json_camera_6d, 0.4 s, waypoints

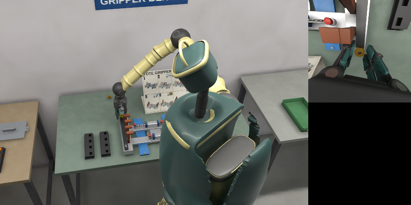R -218 84 2062, -2 73 69, -100 -5 3, 33. Base. Camera 1568, 2 -73 -68
{"arm": {"position": [-0.218, 0.084, 2.062], "rotation": [-0.061, 0.686, -0.725, -0.998, -0.055, 0.033], "gripper": 0.033}, "base": [0.000, 0.000, 0.000]}

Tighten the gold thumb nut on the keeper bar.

{"arm": {"position": [-0.218, 0.084, 2.063], "rotation": [0.698, 0.502, -0.511, -0.716, 0.474, -0.512], "gripper": 0.033}, "base": [0.000, 0.000, 0.000]}
